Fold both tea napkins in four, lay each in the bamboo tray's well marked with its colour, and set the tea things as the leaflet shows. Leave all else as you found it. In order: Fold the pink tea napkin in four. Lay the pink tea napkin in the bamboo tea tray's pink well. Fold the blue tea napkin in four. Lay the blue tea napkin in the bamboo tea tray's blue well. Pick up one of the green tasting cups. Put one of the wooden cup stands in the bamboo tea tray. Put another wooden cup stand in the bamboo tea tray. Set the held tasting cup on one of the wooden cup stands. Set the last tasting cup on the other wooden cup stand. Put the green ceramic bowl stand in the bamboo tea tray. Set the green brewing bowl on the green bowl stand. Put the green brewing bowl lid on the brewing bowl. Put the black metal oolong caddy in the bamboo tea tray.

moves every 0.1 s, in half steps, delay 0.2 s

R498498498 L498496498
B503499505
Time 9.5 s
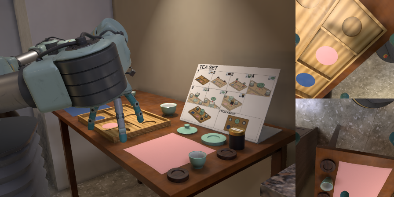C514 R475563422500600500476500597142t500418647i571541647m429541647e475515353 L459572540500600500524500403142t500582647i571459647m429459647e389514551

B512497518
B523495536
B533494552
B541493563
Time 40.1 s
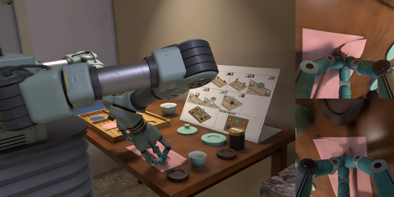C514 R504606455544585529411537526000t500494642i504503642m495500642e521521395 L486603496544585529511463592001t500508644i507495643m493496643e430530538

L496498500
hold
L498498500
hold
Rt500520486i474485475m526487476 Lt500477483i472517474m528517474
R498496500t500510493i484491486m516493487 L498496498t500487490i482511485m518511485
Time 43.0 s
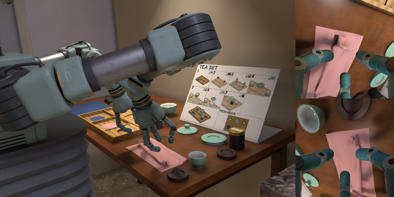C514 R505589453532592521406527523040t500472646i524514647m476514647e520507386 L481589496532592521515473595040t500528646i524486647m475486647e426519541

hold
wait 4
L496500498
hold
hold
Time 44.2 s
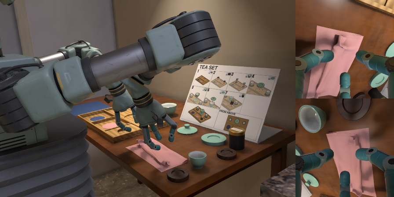C514 R505589453531593520406526523040t500472646i524514647m476514647e520507386 L481589496531593521515473595040t500528646i524486647m475486647e426519541

R512500503487474519500t500502500i496498499m503498499 L511498519487526519500t500497499i496502498m505502498
R514502503487470521500t500509497i489493495m511494495 L511500521487530521500t500492498i491505497m510505496e485500511
R512504503487468523500t500496503i508504504m493504504 L511502519485532521500t500503501i503498502m497498502
R512506503487468523500i507504503 L509506519485532521500t500504502i506497503m493496503
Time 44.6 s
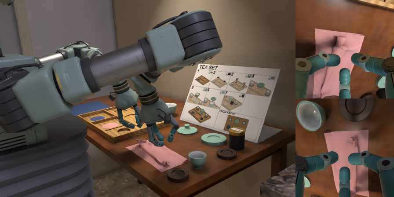C514 R506589454521596517402520510020t500479645i514508644m485509643e520507384 L483589498525596513528480594020t500521644i515491643m486492643e423520542

R510508503487468523500 L507508516485532523500
R508508502485468521500 L507510514485530523500
R508510502485468521500 L507510512487530523500
R506512502485468521500 L505512510487532523500
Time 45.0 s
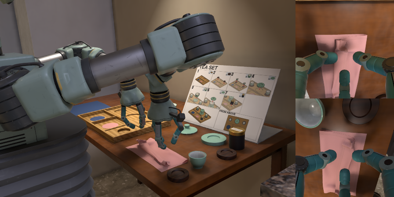C514 R508590454505599512401506490030t500476647i520511646m480512646e520508382 L484590501513599500547494588030t500524646i519489646m481489646e422520544

R506514500485470523500 L503512510487532521500
R504516502485470523500 L504514508485532521500
R504516502485470523500 L504516506485532521500
R502518502485468521500 L504518506485532523500
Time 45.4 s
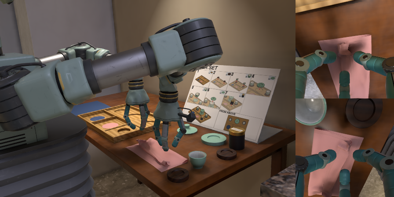C514 R509593454491600502404492473031t500476647i520512646m479512647e521510386 L485593502499600491562508578031t500524646i520488646m480488646e425521542

R502518500487468521500 L502518504487532523500
R500520500487468521500 L502520504487532523500
R500522500487470521500 L500520500487530521500
R498524500489476515500 L498524500491522515500
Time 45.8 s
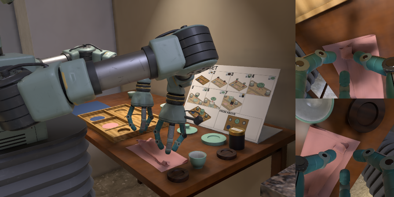C514 R509596454478597491413476457031t500476647i520512646m479512647e520513393 L485596503483597484573524564031t500524646i520488646m480488646e430523538

R496528500491486510500 L496528498493514510500
R494530498496494504500 L494530498
R492530498 L494530496
R494528496 L494526498
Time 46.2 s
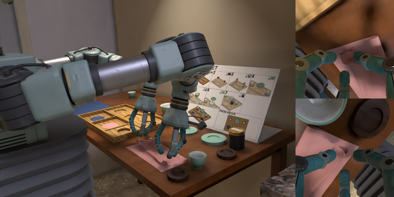C514 R509601454472594481421466449031t500476647i520512646m479512647e519517400 L485601504472594481578534553031t500524646i520488646m480488646e435525533

R496520498 L494520498
R496512498
L496504498
hold
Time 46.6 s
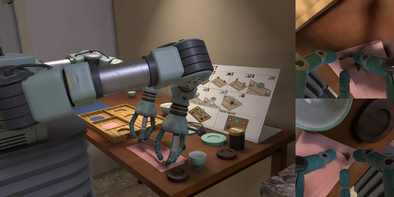C514 R509606454471594481422465448031t500476647i520512646m479512647e520520401 L485605503472594481578534552031t500524646i520488646m480488646e436529533

hold
L498498500
hold
R498498498t500506500i496498500m504497500 L496500498t500495500i497502500m503502500
R496500498 L492502496
R494502498t500506500i496498500m505497500 L492504496i496502500m504502500
Rt500502499i499499499m502499499 Lt500496500i496502500m504502500
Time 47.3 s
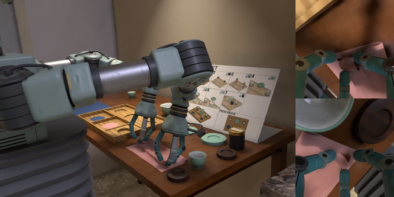C514 R509606454472594481422466448030t500477647i520511647m480512647e520521401 L485606503472594481578534552030t500523646i520489646m480488646e436529533

Rt500506497i493496497m507496497 Lm504502500
Rt500501500i498499500m502499500 Lt500489495i487507493m513508493
Rt500503499i496498499m504498499 Lt500480489i476514484m524515484
Rt500507497i492496496m508495496 Lt500480489i476514483m523514483
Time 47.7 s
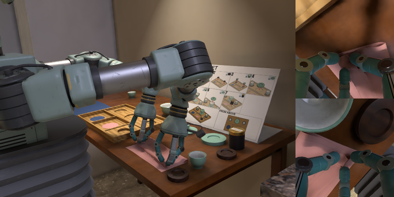C514 R508607454472594481422466448019t500483646i516509646m485508646e520521401 L484607503472594481578534552020t500517646i516491646m484491646e436530533

Rt500499501i501500501m499501501 Lt500491496i488507493m512507493
Rt500501502i500500502m501500502 L496498498t500489494i486508490m515508490
R496500498t500500502i501501503m499501503 L492502496t500504505i505497506m495496506
R496502498t500504500i498499501m502499501 L492504494m496497505
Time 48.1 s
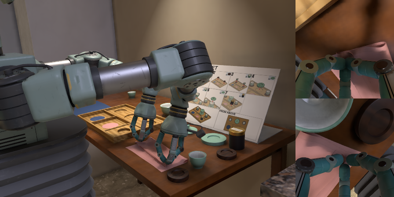C514 R508607454472594481422466448006t500489644i509506643m491505644e520521401 L484607503472594481578534552000t500507642i505497641m494498641e436530533

Rt500505500i496498500m504498500 Lt500502503i503497504m497498504
Rt500504500i496497500m505497500 Lt500497501i499500502m501500502
Rt500504500i496497500 Lt500495500i497501501m503501501
Rt500505500i496497500m505497500 Lt500495500i497502500m504502500
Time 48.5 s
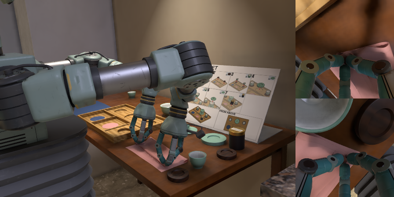C514 R508607453471594481422466448006t500490646i510506646m490506647e520521401 L483607502472594481578534552005t500511647i509495646m491495646e435530533

Rt500505500i495497500m505497499 Lt500495500i495503500m505503500
Rt500506499i495497499m506496499 Lt500494500i495503500m505503500
Rt500507499i493496499m507496499 Lt500493499i494503499m506504499
Rt500504498i495497497m505497497 Li493505498m507505498
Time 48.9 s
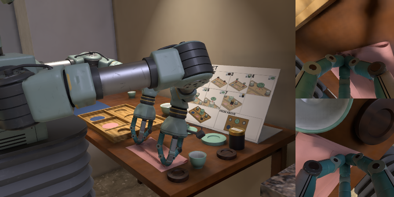C514 R508607453472594481422466448000t500493648i507504648m493504648e520521401 L483607502472594481578534552000t500507647i508495647m493495648e435530533

Rt500514492i483490489m517490488 Lt500484491i481512487m519512487
Rt500526483i469482474m531481473 Lt500472481i468519472m532520472
Rt500535473i460477459m540476458 Lt500465472i460524458m540524457
Rt500534474i461477460m539476459 Lt500466473m539524458
R494498496 L494498498m539524459
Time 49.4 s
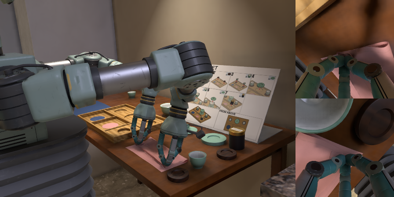C514 R508607453472594481422466448000t500495647i505504648m495504648e520521401 L483607502472594481578534552000t500504648i505496648m495496648e435530533

R490498493t500533475 L490498495t500467474i462524459
R489498489 L486498493
R487498489 L483496491
R485498487 L481496491
R483498487 L481496491
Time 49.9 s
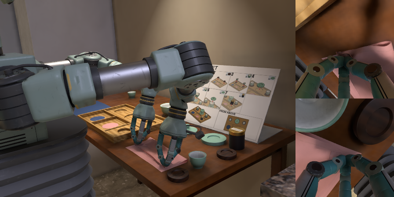C514 R507607453471594481422466448000t500496647i505504648m495504648e520521400 L482608501472594481578534552000t500504648i505496648m495496648e435530534

R485498487 L483498491
R487498487 L485498491
R489498489 L487500491
L488498493
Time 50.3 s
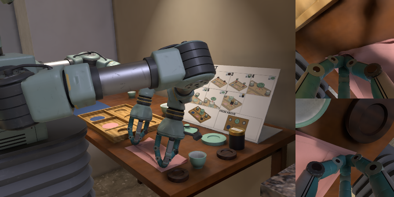C514 R505608451472594481422466448000t500496647i505504648m495504648e520521398 L480607500472594481578534552000t500504648i505496648m495496648e433530535

R494498496
hold
hold
L498498500
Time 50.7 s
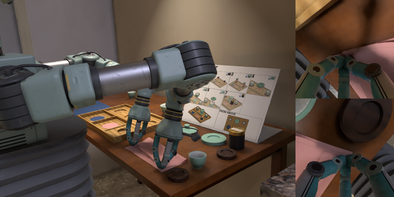C514 R504608449472594481422466448000t500496647i505504648m495504648e521521397 L478607499472594481578534552000t500504648i505496648m495496648e432530536

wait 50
R498492500
R500486502 L496494498
R504484506 L496492498
R508486508 L494488498
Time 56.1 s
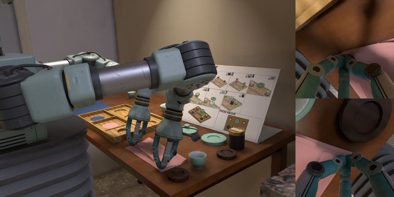C514 R504607449472594481422466448000t500496647i505504648m495504648e521521397 L478608499472594481578534552000t500504648i505496648m495496648e432530536

R511490513 L494488498
R515494517 L494488498
R515498517 L494490498
R513500515t500500499i498498499m501498499 L492490498
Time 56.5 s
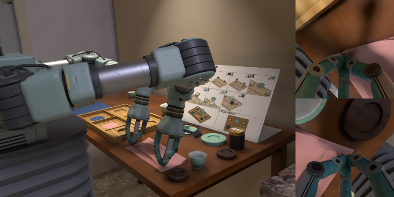C514 R505605451471594481422466448000t500496647i505504648m495504648e520520398 L477606499472594481578534552000t500504648i505496648m495496648e432530537

R508506508 L492490498
R502510504t500501499m502498498 L494490498
R500512502t500514492i483490488m517490488 L496492498t500500499i498502498m501502498
R498510500t500519489i477486483m523486483 L496494498
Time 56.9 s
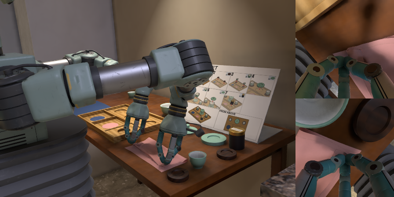C514 R508606454471594481422465448000t500493648i507504649m493504649e520521401 L477605499472594481578534552000t500504648i505496648m495496648e431529537

R498506500t500521487i474485479m526485479
Rt500534475i461477460m540477460 Lt500490494i487508491m513508491
Rt500534475 L498496500t500480487i475515481m525515481
Lt500476484i470518475m530518475
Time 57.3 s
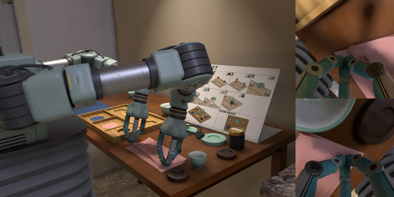C514 R508608454471594481422466448000t500495647i505504648m495504648e520522401 L476604498472594481578534552000t500507648i507495648m493495648e431528537

Lt500472480i466521468m534521468
R498498498
Lt500473481i467520470m533520470
Lt500474481i468519470m532519470
Lt500474482i468519471
R498498498 Lt500474481i468519470
Lt500473481i467520469m533520469
hold
hold
Lt500474481
hold
Lt500473481
Lt500473480i467520468m534520468
hold
Lm533520468
Li466521467m534521467
Lt500472480
hold
Lt500473480i466520468m534520468
Lt500473481i467520469m533520469
Lt500473480i467520468m533520468
hold
Lm534520468
Lt500472480i466521467m534521467
hold
Lt500473480i466520468m534520468
Lt500473481i467520469m533520469
Lt500473480i467520468m533520468
hold
Lm534521468
Lt500472480i466521467m534521467
hold
Lt500473480i467520468m534520468
Lt500473481i467520469m533520469
Lt500473480i467520468m534520468
hold
hold
Li466521467m534521467
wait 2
L502498500
R498500498 L508498502
L516500505
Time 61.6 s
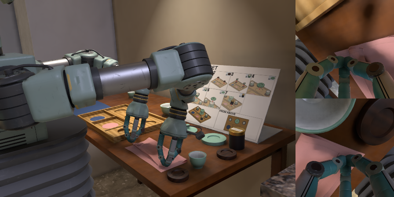C514 R508608454472594481422466448000t500496647i505504648m495504648e520522401 L476604499472594481578534552000t500505647i505496647m495496647e431528537

L522502507
L520506507
L516510505
L510512503
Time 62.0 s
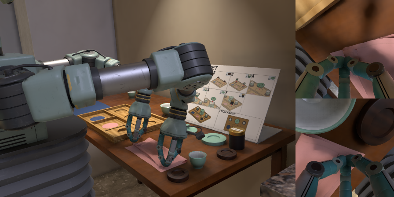C514 R508608454472594481422466448000t500496647i505504648m495505648e520522401 L479604500472594481578534552000t500505647i505496647m495496647e433528536

L504514500
L500512500
L498512500t500468476i462523461m538523461
Lt500466476m539523461
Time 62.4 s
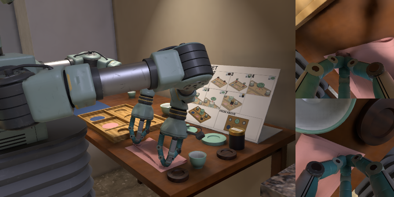C514 R508608454472594481422466448000t500496647i505504648m495505648e520522401 L481607500472594481578534552000t500505647i505496647m495496647e434530534

hold
hold
hold
R496500498 L496500498
R494500496 L494500496
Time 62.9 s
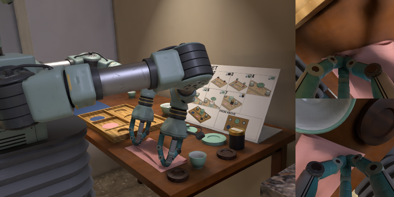C514 R508608454472594481422466448000t500496647i505504648m495505648e520522401 L481608500472594481578534552000t500503647i505495648m495495648e434531534

R492500494 L492500496
R489500491 L488500493
R487500487 L485500491
R485500487 L481500489
R485500485 L481500489
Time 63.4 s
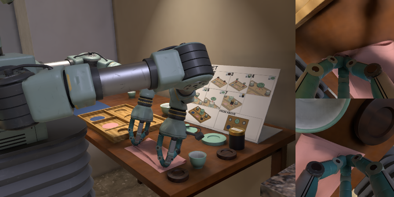C514 R507608453472594481422466448000t500497647i505505648m495505648e520522400 L480608500472594481578534552000t500503647i505495648m495495648e434531535

R485500487 L483500491
R487500487 L484500493
R489500489 L488500493
R492500492 L490500495
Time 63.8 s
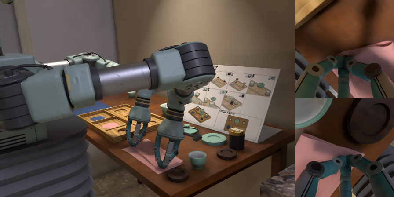C514 R505608451472594481422466448000t500497647i505505648m495505648e520522399 L478608498472594481578534552000t500503647i505495648m495495648e433531536

R494500494
hold
hold
hold
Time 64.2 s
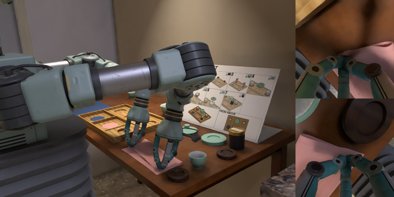C514 R504608450472594481422466448000t500497647i505505648m495505648e521522397 L477608498472594481578534552000t500503647i505495648m495495648e432531536

R498492498t500528479i466479466m535478465 L494490500t500472479i466522466m535522465
R498482498t500508492i484489485m516489485 L494482500t500492491i484511485m516512484
R498472498502504498500t500484500i509504497m490504497 L496472500502496498500t500519500i509497497m490497497
R496464500504508498500t500476501i519510499m481510499 L498466498502492496500t500522500i519491499m481491499
R498464500508518494500t500481501 L500464498503482490500t500519501
R500468502512526493500t500488500 L502468498503474486500t500511500
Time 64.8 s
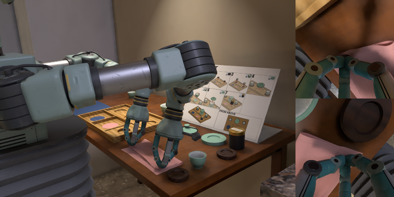C514 R504607450472594481421466448000t500493646i506503646m494504646e521521397 L477606498472594481578534552000t500508646i506497646m494497646e431530537

R504472508515532489500 L506472498503468482500
R503474512515534489500 L512476499503466480500
R505478518515534489500e502490472 L516476499503464480500i501499500m499499500
R507480522517536489500 L520480499503464480500
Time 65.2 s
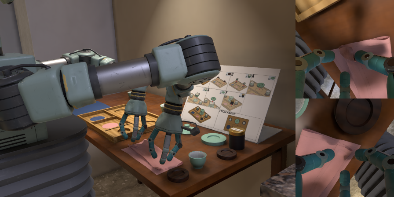C514 R504601450473596490414472457038t500473646i524514646m477514647e521518391 L477601497481596480573528563038t500527646i523487646m477487647e427528540

R508482527517536489500 L526482498503466482500
R510484529517534489500 L530484498503466482500
R510488529515532489500 L530488498503468482500
R510492527513528491500 L526490498503472484500
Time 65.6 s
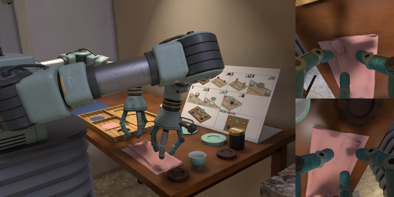C514 R506598454479598504405481474040t500472646i524514647m476514647e522516386 L481598497496598480561518577040t500528646i524486647m476486647e423528543

R507494522510522493500 L522494499503478488500
R505496516508516494500 L516494499503484490500
R503496510 L510496499
hold
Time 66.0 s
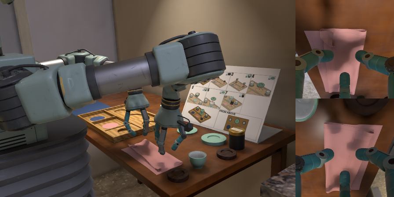C514 R508597459486598515401488489040t500472646i524514647m476514647e522517384 L487597497508598482548512587040t500528646i524486647m476486647e422529544

hold
hold
R500504500 L498504502
R502508498 L500510504
R506518498 L500518508
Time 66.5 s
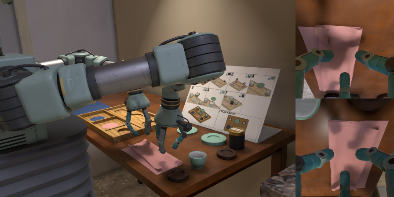C514 R509597461488598517401489493040t500472646i524514647m476514647e522517384 L488597497512598483545510589040t500528646i524486647m476486647e422529544

R506522498 L500524508
R506526498 L500526508
R504526498 L498528506
R502526498 L498528506
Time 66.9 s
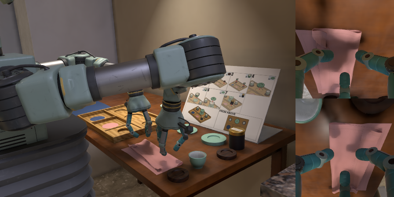C514 R510599461488598517401489493040t500472646i524514647m476514647e522519384 L489599498512598483545510589040t500528646i524486647m476486647e422531544

R500526498 L498528504
R498524498 L498526502
R498520500 L498524500
R498516500 L498518498
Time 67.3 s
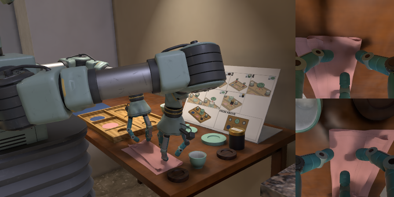C514 R510604461488598517401489493040t500472646i524514647m476514647e523522385 L489604500512598483545510589040t500528646i524486647m476486647e422534544

R498512500 L498512498
L498506498
hold
hold
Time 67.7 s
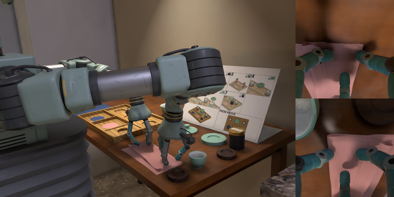C514 R510608461488598517401489493040t500472646i524514647m476514647e523524385 L489608500512598483545510589040t500528646i524486646m476486647e422536544

hold
R500502498t500503500i497498500m504497500 L498504500t500497501i497502501m504502500
R500506496t500504500i496498500m505497500 L496506500t500496501m505503500
Rt500504500 L496508502t500496500i497502500
R500508494t500504500i496498500m505497499 L494510502t500494500i496503500m505503500
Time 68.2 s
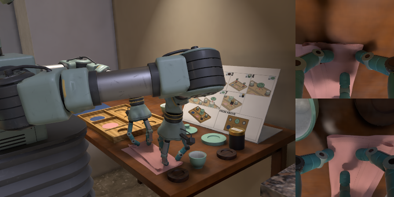C514 R511608461488598517401490493039t500473646i524514646m477514647e523524385 L489608500512598483545510589038t500527646i523486646m476486647e422536544

Rt500503501i497497501m505497500 Lt500495500i496503500m505503500
Rt500503501i497497501 L494508500t500495500m505503500
Rt500503501i497497501m504498500 Lt500496500i497503500m505503499
Rt500504500i496496500m505497500 Lt500496501i497503501m505503500
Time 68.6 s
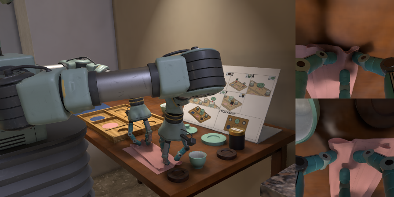C514 R511608460489598518401490492026t500478646i518512646m483510646e523524385 L489608500512598483545509589025t500521646i518489646m482490647e422536544

Rt500504500i496496500m505497500 Lt500496501m505503500
Rt500504500i496496500m505497500 Lt500496501i497502501
Rt500503501m505497500 Lt500495500i496503500m505503500
Rt500503500i497497500m506497499 Lt500495500i496503500m505503500
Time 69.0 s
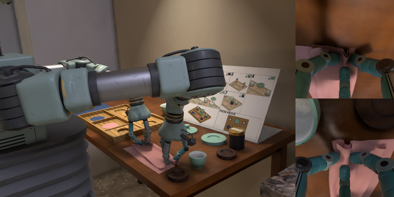C514 R511608460489598517401490493016t500483646i513509646m487507647e523524385 L489608500512598483545509589014t500515647i513492646m488493647e421536544

Rt500503500i497497500m506497499 Lt500495500i496503500m505503499
Rt500504500i496497500m506497499 Lt500496500i496503500m506503499
Rm506497499 Lt500495500i496503500m507504499
Rt500504501i496497500m507496499 Lt500499500i498502500
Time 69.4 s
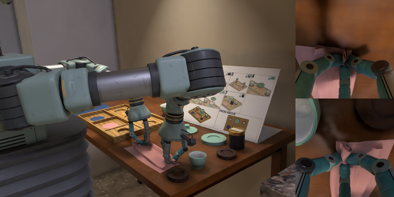C514 R511609460489598518401490493007t500487646i510506646m492505647e523524385 L489609500512598483545510589004t500510647i509494646m491495648e421536544

Rt500505500i495497500m503499498 Lt500497499i498502499m505503498
Rt500505500 Lt500493497i492505496m510506494
Rt500504498i496497497m509495495 Lt500489495i488507493m514508491
Rt500506497i492495495m514493494 Li488508493
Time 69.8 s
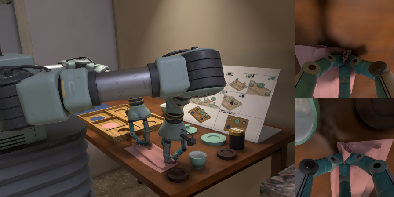C514 R511608460489598518401490493004t500489647i508505648m492504649e523524385 L489608500512598483545510589003t500509648i509494648m492495649e421536544

Rt500509495i488492492m517490491
Lm514509491
Rm516491491
hold
R498506496i488493493 L496508500
R500506494 L494508502
hold
R500508492 L494508504
L494508504
